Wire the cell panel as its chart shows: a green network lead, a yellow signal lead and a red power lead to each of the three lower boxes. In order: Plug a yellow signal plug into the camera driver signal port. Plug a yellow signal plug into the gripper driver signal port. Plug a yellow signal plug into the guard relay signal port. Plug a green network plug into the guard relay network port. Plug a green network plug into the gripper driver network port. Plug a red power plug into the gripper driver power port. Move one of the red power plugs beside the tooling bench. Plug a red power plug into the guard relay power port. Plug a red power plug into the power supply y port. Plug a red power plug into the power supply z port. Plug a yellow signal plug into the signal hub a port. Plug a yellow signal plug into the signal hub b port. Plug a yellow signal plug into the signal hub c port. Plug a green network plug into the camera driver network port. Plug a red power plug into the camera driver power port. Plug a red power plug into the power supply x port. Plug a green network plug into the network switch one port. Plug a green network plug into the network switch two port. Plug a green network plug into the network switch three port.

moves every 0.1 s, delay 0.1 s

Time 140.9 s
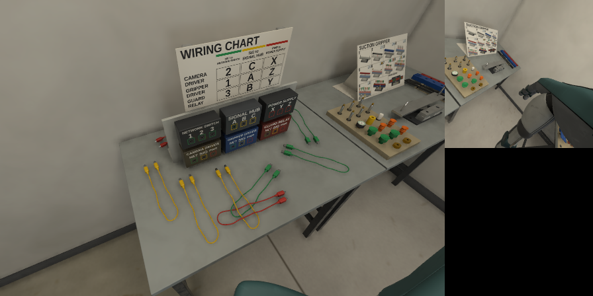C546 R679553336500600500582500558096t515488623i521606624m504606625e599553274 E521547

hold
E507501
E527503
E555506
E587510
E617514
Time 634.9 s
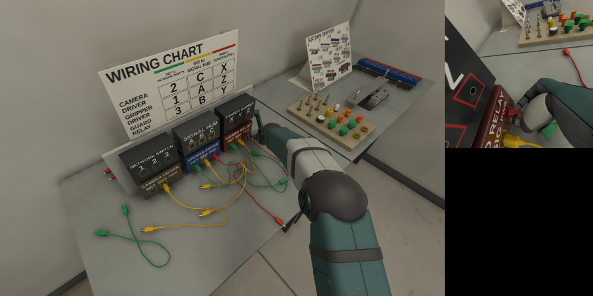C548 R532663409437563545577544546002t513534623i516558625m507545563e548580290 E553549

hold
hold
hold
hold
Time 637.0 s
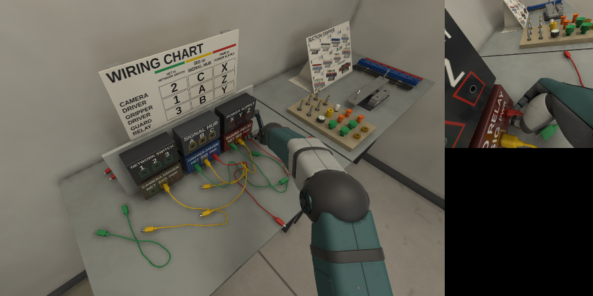C548 R533663408437565543577542548006t513531624i516559625m507545563e549580290 E553549

Rt501493500i499510500m500500502
Ri499508500m500499507
Rt501497500m500499505
R501499500t501500500i500501500
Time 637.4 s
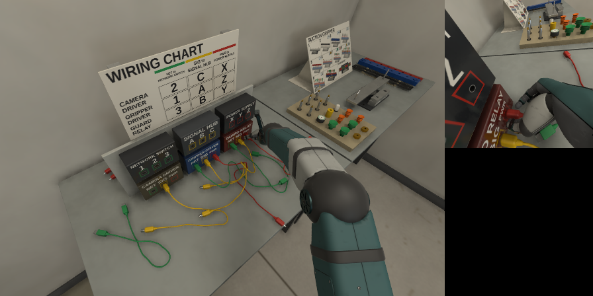C548 R533663408437565543577542548017t514524624i515568625m507544567e549580290 E553549

R504496497m500499504
R509492493
R515486486500501499500
R520479482500501498500m500500502
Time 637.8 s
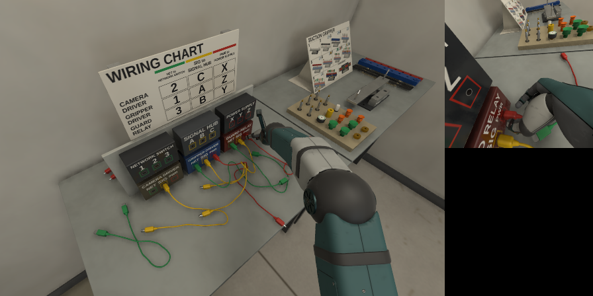C548 R535661406438565544577542548016t515525624i515569625m507543572e550578289 E553549

R527473481499499496500
R532471484498497494500m500501502
R538479491498497493500
R544490499499499494500
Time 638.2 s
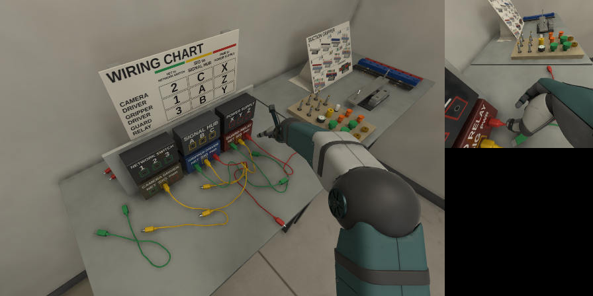C548 R547651399441569542579537548016t515525624i515569625m507543574e554567282 E553549

R548499505499501495500
R549502508499502496500
R549501509499503497500
R549501510500504497500
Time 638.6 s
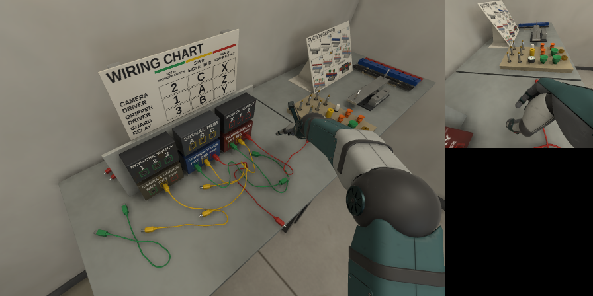C548 R567650401447574542582532547016t515525624i515569625m507543574e561568282 E553549

R548502510500504497500
R548505508500504497500
R546510507500503497500
R543515505500503498500
